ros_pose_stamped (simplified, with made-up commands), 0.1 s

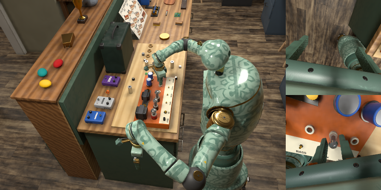R 439 -239 911, 0 -1 -100, 48 -88 1, 28. L 440 399 1043, 0 0 -100, 0 -100 0, 110. Base. Camera 245 950 2079, 18 -66 -73, -98 -18 -8
right_pose: {position: {x: 0.4390, y: -0.2395, z: 0.9110}, orientation: {x: 0.968, y: 0.250, z: 0.000, w: 0.003}}
right_gripper: {position: 0.0275}
left_pose: {position: {x: 0.4397, y: 0.3994, z: 1.0430}, orientation: {x: 1.000, y: 0.000, z: 0.000, w: 0.000}}
left_gripper: {position: 0.1100}
base: {forward: 0.0000, left: 0.0000, turn_left: 0.000}

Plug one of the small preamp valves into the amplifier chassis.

right_pose: {position: {x: 0.4394, y: -0.2394, z: 0.9125}, orientation: {x: 0.968, y: 0.250, z: 0.002, w: 0.004}}
right_gripper: {position: 0.0359}
left_pose: {position: {x: 0.4397, y: 0.3997, z: 1.0427}, orientation: {x: 1.000, y: 0.000, z: -0.001, w: 0.000}}
base: {forward: 0.0000, left: 0.0001, turn_left: 0.000}
